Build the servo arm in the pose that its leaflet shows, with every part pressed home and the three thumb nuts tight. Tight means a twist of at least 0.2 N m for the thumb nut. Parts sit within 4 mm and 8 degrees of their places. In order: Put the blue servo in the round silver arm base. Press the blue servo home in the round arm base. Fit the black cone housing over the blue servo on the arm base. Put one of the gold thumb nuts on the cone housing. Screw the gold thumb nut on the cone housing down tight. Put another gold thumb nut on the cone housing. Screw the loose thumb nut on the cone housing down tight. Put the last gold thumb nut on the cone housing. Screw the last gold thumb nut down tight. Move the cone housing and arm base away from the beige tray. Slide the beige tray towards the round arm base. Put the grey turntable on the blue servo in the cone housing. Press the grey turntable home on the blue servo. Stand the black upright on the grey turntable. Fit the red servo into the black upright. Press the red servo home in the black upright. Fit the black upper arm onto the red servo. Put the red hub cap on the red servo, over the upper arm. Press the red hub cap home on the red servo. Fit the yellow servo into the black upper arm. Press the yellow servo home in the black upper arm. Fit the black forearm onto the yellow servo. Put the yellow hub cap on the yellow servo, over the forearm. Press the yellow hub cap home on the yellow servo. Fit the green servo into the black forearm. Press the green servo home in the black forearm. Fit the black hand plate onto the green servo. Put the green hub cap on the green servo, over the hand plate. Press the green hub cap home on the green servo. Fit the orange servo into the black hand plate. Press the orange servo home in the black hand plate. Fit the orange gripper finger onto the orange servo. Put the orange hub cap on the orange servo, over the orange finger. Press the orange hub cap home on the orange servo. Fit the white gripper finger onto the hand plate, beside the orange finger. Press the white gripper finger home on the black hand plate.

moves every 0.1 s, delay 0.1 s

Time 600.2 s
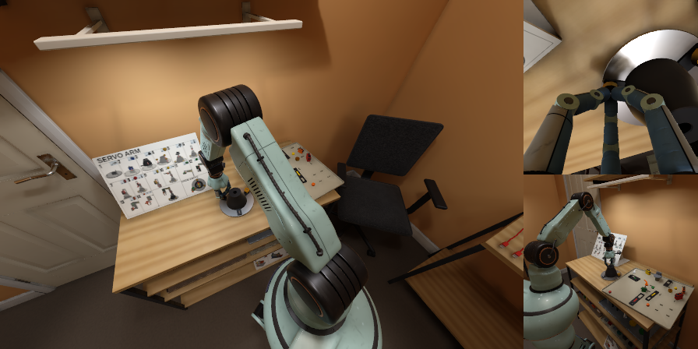C547 R445675375500600500584500445003t500490647i509505647m492504647e478545331 E452548

R500498500500450500500i500499500m499500500
R500502500500449500500t500501500m500501500
R500505500500452500500
R500504500500471500500m501501500
hold
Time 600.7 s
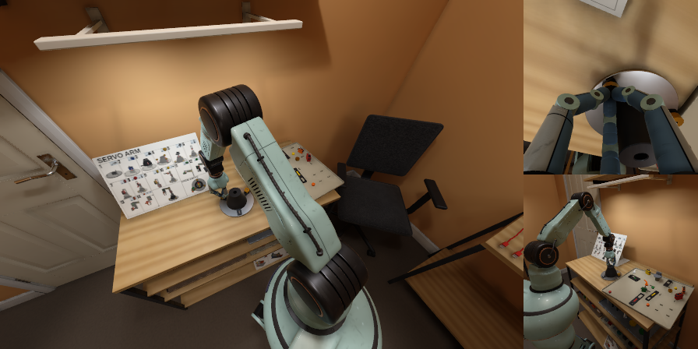C547 R445675375500600500595500530003t500491647i508505647m491504647e478545331 E452548

Rt500499500
Rm501502500
R500502500t500493500i506502500m496505500
R500500500500504500500t500483500i516508500m486511500
R500497500500508500500t500481500i518510500m483512500
R500497500500513500500t500489500i512507500m484511500
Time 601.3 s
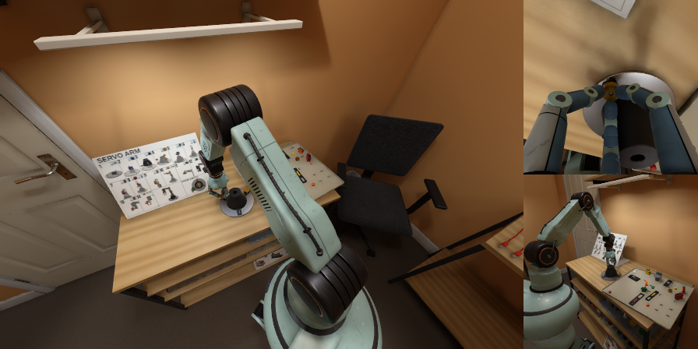C547 R445675375500600500595500530022t500479646i517509646m485508646e478545331 E452548

R501499500500517500500t500499500i503502500m488509500
R502500500500518500500i498499500m492507500
R501500500500517500500
R500500500500510500500m499502501
Rm503498501
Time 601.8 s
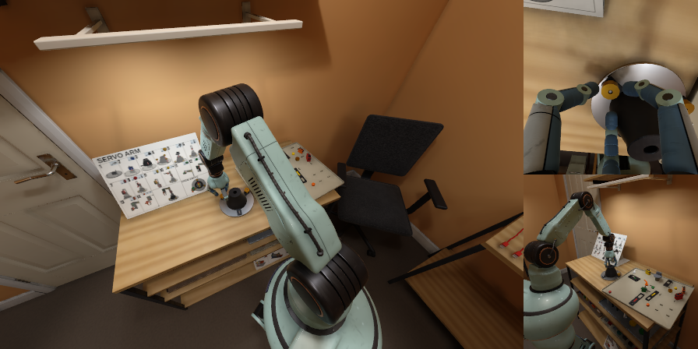C547 R445674375500600500600500502040t500475646i522513646m471518645e478544331 E452548

Rm506495501
Rm506495500
Rm504496500
hold
R500501500
